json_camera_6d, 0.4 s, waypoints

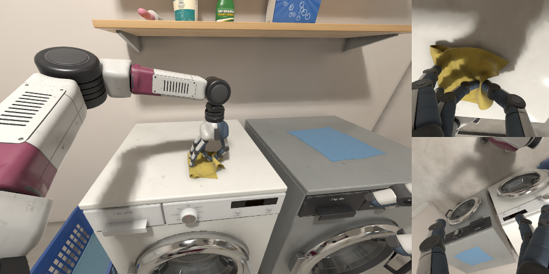R 282 108 135, 5 79 62, -95 -16 28, 126, tips 0 -76 145, 23 103 129, 0 74 147, -23 103 129. L 26 73 554, 0 88 48, 99 -6 12, 1, tips 0 11 144, 23 -77 145, 0 -8 145, -23 -78 145. Camera 1210, 0 -88 -48
{"right": {"position": [0.282, 0.108, 0.135], "rotation": [-0.316, 0.599, -0.736, -0.947, -0.155, 0.280], "gripper": 0.126, "thumb": [0.000, -0.076, 0.145], "index": [0.023, 0.103, 0.129], "middle": [0.000, 0.074, 0.147], "ring": [-0.023, 0.103, 0.129]}, "left": {"position": [0.026, 0.073, 0.554], "rotation": [-0.139, -0.475, 0.869, 0.990, -0.065, 0.123], "gripper": 0.001, "thumb": [0.000, 0.011, 0.144], "index": [0.023, -0.077, 0.145], "middle": [0.000, -0.008, 0.145], "ring": [-0.023, -0.078, 0.145]}}

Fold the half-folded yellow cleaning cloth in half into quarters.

{"right": {"position": [0.282, 0.108, 0.136], "rotation": [-0.316, 0.598, -0.736, -0.947, -0.156, 0.280], "gripper": 0.126, "thumb": [0.000, -0.076, 0.145], "index": [0.023, 0.103, 0.129], "middle": [0.000, 0.074, 0.147], "ring": [-0.023, 0.103, 0.129]}, "left": {"position": [0.037, 0.082, 0.561], "rotation": [-0.139, -0.476, 0.869, 0.990, -0.067, 0.121], "gripper": 0.000, "thumb": [0.000, 0.012, 0.144], "index": [0.023, -0.094, 0.136], "middle": [0.000, -0.009, 0.145], "ring": [-0.023, -0.094, 0.136]}}
